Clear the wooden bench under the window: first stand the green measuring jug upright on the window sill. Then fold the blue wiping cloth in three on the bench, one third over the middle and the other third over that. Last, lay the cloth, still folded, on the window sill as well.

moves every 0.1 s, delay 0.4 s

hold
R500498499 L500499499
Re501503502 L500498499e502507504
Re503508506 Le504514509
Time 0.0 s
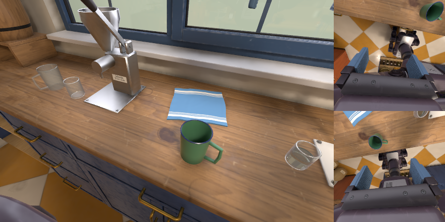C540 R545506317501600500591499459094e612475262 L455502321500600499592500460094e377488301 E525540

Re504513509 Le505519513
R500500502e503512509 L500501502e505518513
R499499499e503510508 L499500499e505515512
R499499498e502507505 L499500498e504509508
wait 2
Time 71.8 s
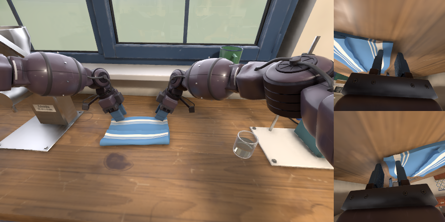C534 R491596382453588494504496400031e563531318 L451597381534594496496505600031e397522312 E504534

R500503498500500500482 L499503498500500500493
R500503499
R500503499500500500493 L500503498500500500494
R500503498500500500494 L500503498500500500494
R501503499 L499503498
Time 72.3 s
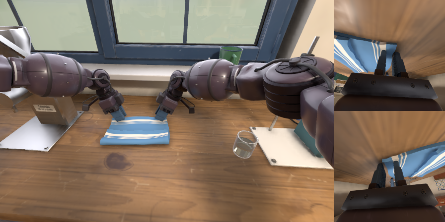C534 R490597381453588494504495400019e564531318 L451598381534594496496505600018e396523312 E504534

R500502499500500500495 L499503498
R500502498 L499503498
L499502498
hold
R500502500500500499500
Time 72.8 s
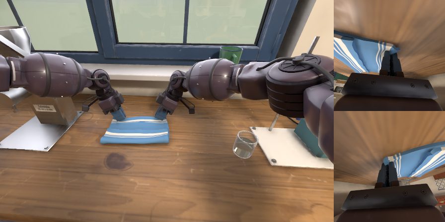C534 R491597380452588494503495400004e565530318 L451597380534594496496505600004e396522312 E504534

hold
hold
hold
hold
hold
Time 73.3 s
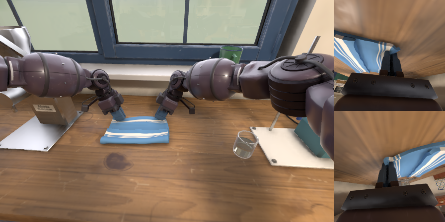C534 R490596380453588494503495400003e565530318 L451597379534594496496505600004e395522311 E504534

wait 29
R501492495502500500500 L499492495502500500500
R501482489505500500500 L499482488505500500500
R501472478509500500500 L499472478509500500500
R501471468512500500500 L500470470512500501500
R502479459513500500500 L500479462513500501500
R501490453514500500500e515446486 L500490456514500501500
R500500453514500500500e498445485 L500500456513500500500e476484473
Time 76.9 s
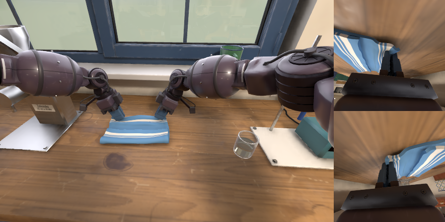C534 R491593377453588497503498400003e569525317 L451594376534594499496502600004e392518308 E504534

R499505458512500500500e477445485 L500506461512500500500e482490479
R499510466509499500500e455447485 L501510468509500500500e487496485
R499514474505499500500 L501513476506500500500e491502491
R500511484503500500500 L500511485504500499500e495503495
R501505492502501500500 L500506491
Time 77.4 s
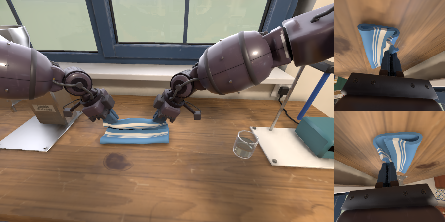C534 R492585357452586518503522403003e578499312 L452585357533592522496478598004e378507295 E504534

hold
hold
R501501502
hold
hold
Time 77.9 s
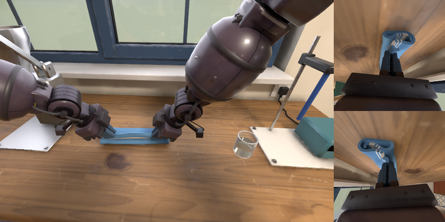C534 R492589345452583527503532405003e551477303 L453590346533589532496468595004e375506290 E504534

R500501500
hold
L500501500
L500501500
hold
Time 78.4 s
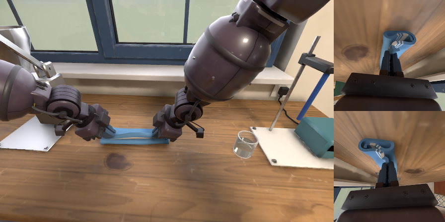C534 R492589346452583527503532405003e550477303 L452589346533589532496468595004e374506290 E504534

hold
hold
R500500500501500500529 L500500500500500501528
hold
R500500500
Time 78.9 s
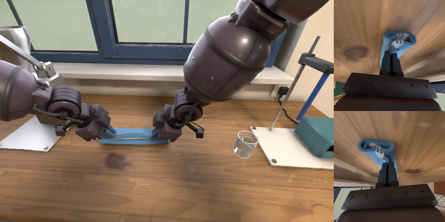C534 R492589346452583527503532405003e550477302 L453590346533589532496468595004e374507290 E504534

hold
L500500500
hold
hold
R500499494497500500500 L500499493498501500500
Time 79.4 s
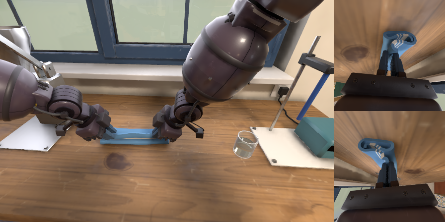C534 R492589346452583528503533406007e548477302 L453590346533589532496468595018e375507290 E504534

R500498484495499499505 L500497483495501500504
R502494481496496498500 L500493480495504502500
R502489484500490495508e548511507 L498489484498510504508
R506487493503484493500e553518508 L495487491501517506500
R508487498506480492510e546517505 L494487496503521508500
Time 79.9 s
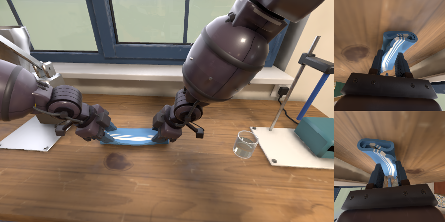C534 R492589345452584526503532405032e550477302 L453590345533589531497469595032e374506290 E504534

R507488500509479490500 L493488499506522510500
R505493501512480489507 L494493500509522510504
R504497502513480489500 L494497502511521510500
R504500503513481489500 L494499503511520510500
R505500504514481489500e490492497 L495499503511520511500
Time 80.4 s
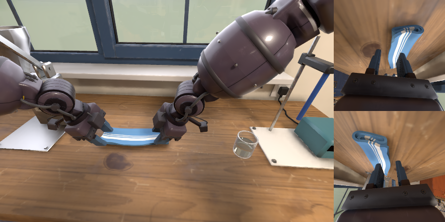C534 R494584339456588518525532408037e572482305 L451585338531593522520471594040e372503286 E504534

R505500504514481488504e495497499 L495499503511520511504
R505500504514481488500e502502501 L495500503511520511500
R504501505514481489500e504504502 L496500505511520510500
R504501505514482488500e497501501 L495501505511520511500
R504502506513483486500 L495502506511519512500
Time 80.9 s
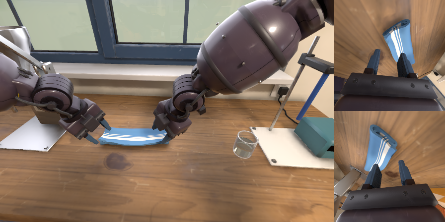C534 R497582340466590525561542433044e570479304 L448582339522593529558464573044e372502285 E504534

R503503507513484485500e488499501 L495503507512518513500e503498503
R503503508513484484500e492504503 L495503508512518513500e504498504
R503504508513485485500 L496503509512517513500
R502503508512486486500 L496503509511515512500
R501502506510488488500 L497503506509512509500
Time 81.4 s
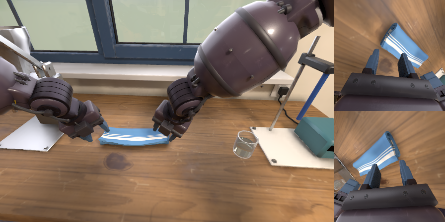C534 R499582343475589538587538469048e569479304 L445582342516590540586468539048e371502284 E504534

R501501504507492492500 L498502504506509506500
R501502502503496496500 L500501502503505504500
hold
hold
L500500500
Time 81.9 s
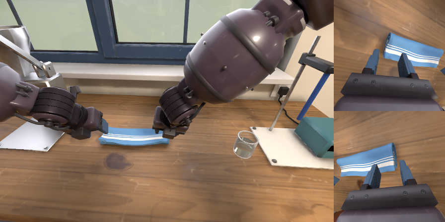C534 R500584347485584552598518500048e563480305 L443584346510584553598483508048e373502286 E504534

hold
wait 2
R501499500 L499499500
hold
L500499499
hold
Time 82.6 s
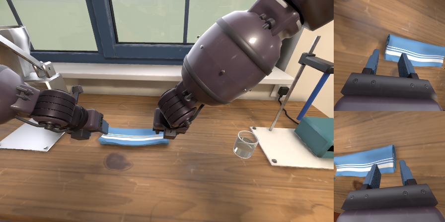C534 R500584347486583554599514504048e561480305 L443584346509583555599487503048e373502286 E504534

L500500500
R500501502 L500501503
R500505509501501500500 L501505511500501499500
R501510516500502499500e502515508 L502510519500502499500
R501516519500503499500e506523512 L501516522500502500500
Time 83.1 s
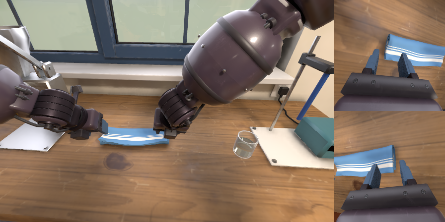C534 R500584347486583554599514504048e562480305 L443584346509583555599487503048e372502286 E504534

R502518516500503500500 L501518518500502500500
R501519509 L501519510
R500516503 L500517504
R499510500 L500511500
R500504500
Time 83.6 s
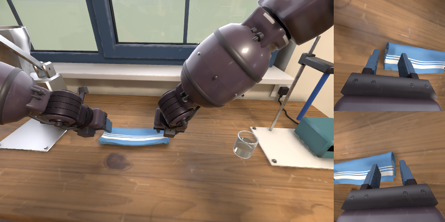C534 R501589353489583554599513501048e562485308 L443589353511583555599486501048e375504290 E504534

hold
hold
hold
R500501500
R500501500 L500502500
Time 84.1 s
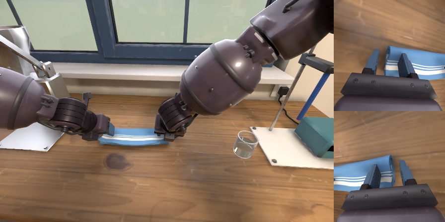C534 R501594355489583555599514500048e562492311 L443594355512583555599486500048e377508293 E504534

R499502500 L500503500
R499504500 L500504500
R499504500500500500495 L501504500500500500495
R499503500 L502504500
R498503500500500500488 L503503500500500500488
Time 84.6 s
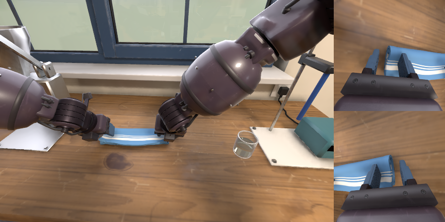C534 R501594355489583555599514500048e562492311 L443595355512583555599486500048e377508293 E504534

R497503500 L503503500
R498502501500500500489 L501503500499500500493
R499502500 L502503500
R500503501500500499490 L501504500500500501490
R499503501 L501503500
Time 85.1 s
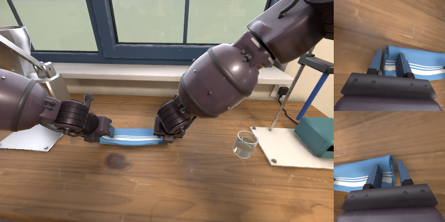C534 R499596355488583555599514500037e562494312 L444596355512583555599486500036e377509294 E504534

R499504501500500499490 L499504500500499501490
R499503501500500499490 L500504500499500501490
R499504501499500499495 L499504501499500501493
L500504501
R498503500 L500504500500499501495
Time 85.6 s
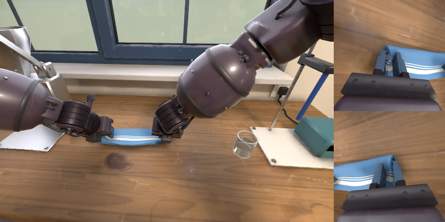C534 R498596355487583555599515501014e561494312 L446596355513583555599485499015e378509295 E504534

R498503500500500499500 L500504500500500502495
R498503500 L501504500500500501495
hold
R499503501
L500504501
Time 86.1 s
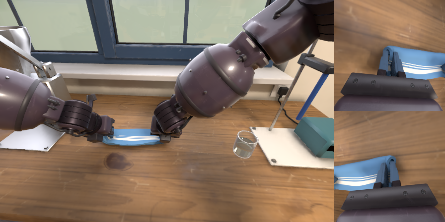C534 R497596355488583555599514500008e560494312 L447596355513583555599485500010e378509296 E504534

L500504501499500501500
hold
hold
R500492500 L499492501
R501479502 L500479502
R506463509500501500500 L504464509
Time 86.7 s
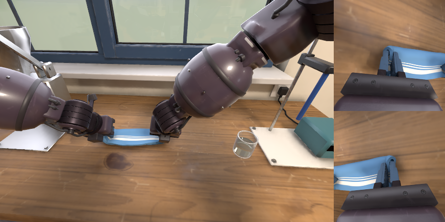C534 R497595355488583555599514500008e559494312 L447596355512583555599486500009e379509296 E504534

R513454516e511468484 L510455517500501501500
R520456525499502500500 L517457528500502501500
R524464532499502500500 L523463535e524480514
R527468536499502500500 L525467540500502500500e528483517
R528465537500502500500 L526465540
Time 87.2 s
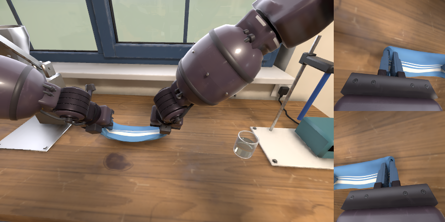C534 R498584357489583555599514500007e562488309 L449585357512583555599486500009e378505294 E504534

R527462536 L525463538500502500500
R526465535500502500500 L525464538
R527469538 L525468542500502501500
R525470541500502499500 L523470544501502501500
R522474545502502499500 L519473547502501500500
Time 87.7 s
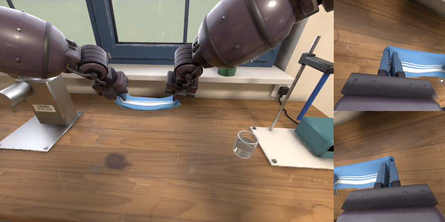C534 R510564374490583555599514496007e571478303 L460565376514583554599486497009e390495300 E504534

R517479550504501499500 L514479552504500500500e536506519
R513489556505501499500 L510489557505500500500
R509496559506501499500 L507496560506500500500
R506499556507501499500 L502500556507499500500
R504501548507501499500 L501502549507499500500
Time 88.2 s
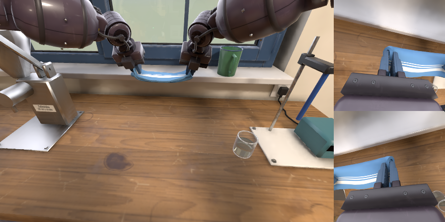C534 R522548395492583556599514493007e579483305 L472549398515583554599485494009e406494310 E504534

R504510534 L500510535505499501500
R503521522 L499521522
R501526511 L497526511
R500523504 L496524504
R501513500502500499500 L496515500
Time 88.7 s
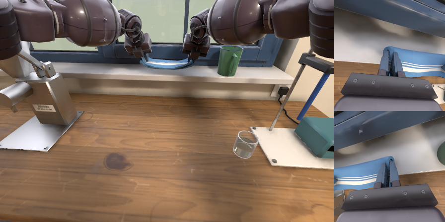C534 R525546422493577563599514494007e568500314 L475546425516577562599485493009e425504320 E504534

hold
hold
hold
R498505500 L497505501
R496506500500500499538 L497506500501499501537
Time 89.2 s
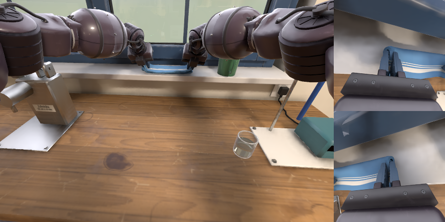C534 R526555426493576565599514494008e563511316 L475555429515576563599486494009e430512323 E504534

hold
hold
R499502500
hold
hold
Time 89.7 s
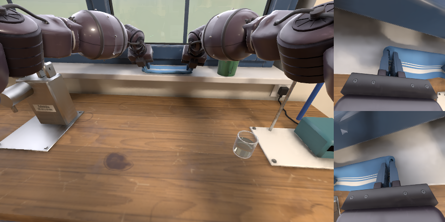C534 R525556426493576565599514494007e562511317 L475556429514576564599486494009e430512323 E504534

hold
hold
R500499500 L500500500
R503492499 L497493500
R505482497e505484497 L494483497
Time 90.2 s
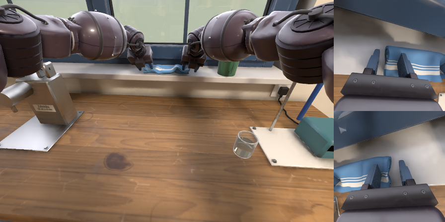C534 R525557426494576565599514494046e562512316 L474557429514576564599487494046e430512323 E504534

R507472488499500500500 L490472489499500500500
R507469477497500500500 L489468479497500500500
R505473466495500500500 L490472468495501500500e472469485
R501480458494499501500 L494480459494501500500
R498485457494499501500 L494486458494501500500
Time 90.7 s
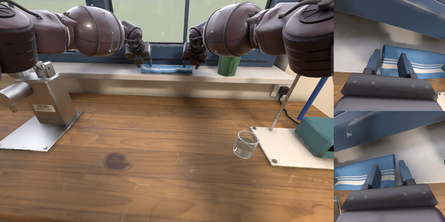C534 R526552425494576565599513494046e563508316 L473552428514576564599487494046e428510322 E504534

R498487462494499501500 L495488462494501501500
R498491472495499500500 L497491472495501501500
R499495482 L499495481
R499498491498500500500 L500498491498500500500
L500500497
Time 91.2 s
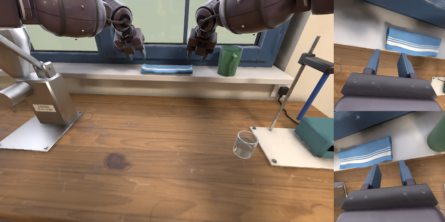C534 R528540407493581558599514494046e577489308 L469540410515581557599486494046e414496314 E504534

hold
hold
hold
hold
hold
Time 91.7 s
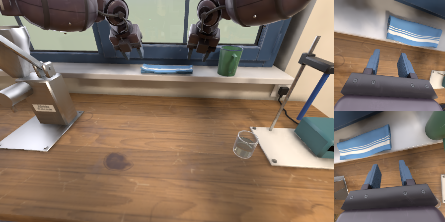C534 R527538400492583555599513494046e581483304 L469538403514583554599487494046e409492310 E504534

hold
hold
hold
hold
hold
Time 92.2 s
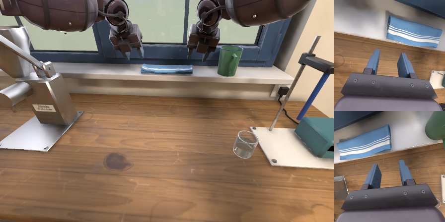C534 R527538400492583555599513494046e581483304 L469538403514583554599487494046e409492310 E504534

hold
hold
hold
hold
hold
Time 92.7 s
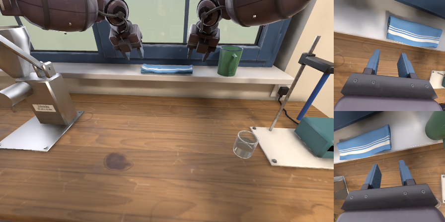C534 R527538400492583555599513494046e581483304 L469538403514583554599487494046e409492310 E504534

done
